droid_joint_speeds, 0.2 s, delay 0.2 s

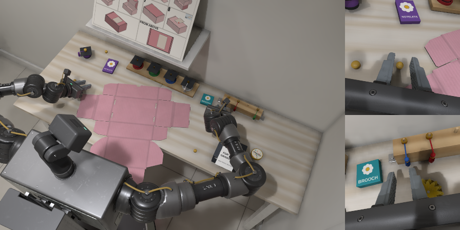R joints 73 56 -81 103 -43 -43 -63, 669 -366 827, 77 -2 -64, -3 -100 0, 25. L joints 56 65 -72 128 -31 -47 -79, 546 294 817, 77 -22 -60, -27 -96 0, 28. Torso joints 612. Camera -146 -412 2138, 46 16 -87, 38 -93 3

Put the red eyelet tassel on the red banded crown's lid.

[-0.08, 0.05, -0.01, -0.25, 0.22, 0.23, -0.27, 0.78, 0.00, 0.00, 0.00, 0.00, 0.01, 0.00, 0.00, 0.74, 0.000]
